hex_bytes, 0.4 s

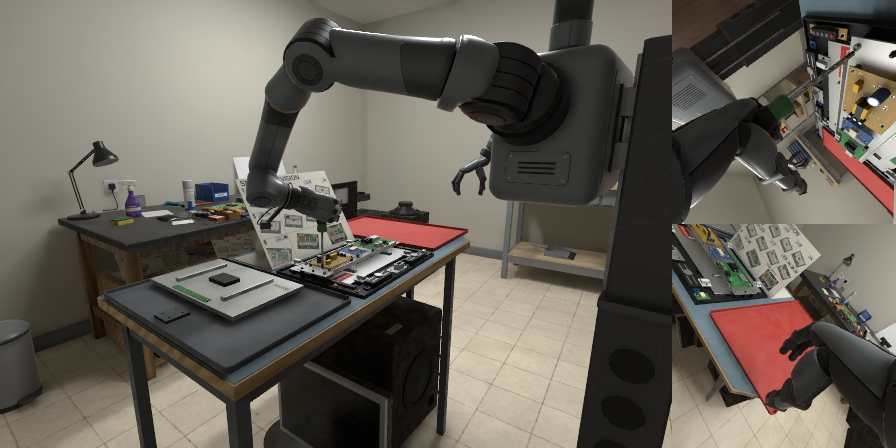R 505 186 1374, 0 100 0, -98 0 22, 63, tips 16 7 123, 27 86 125, 6 86 125, -16 86 121. L -5 181 964, 44 19 88, -85 -23 48, 29, tips 17 6 124, 24 -40 68, 6 -39 65, -13 -38 59. Base. Camera 370, 0 22 98, 100 1 0

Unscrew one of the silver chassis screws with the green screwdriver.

8008008008008008005AA8008008008008008008008008008008008007DF7147D9B6C7268ACAE2800800800800800800800800800800800800800800800
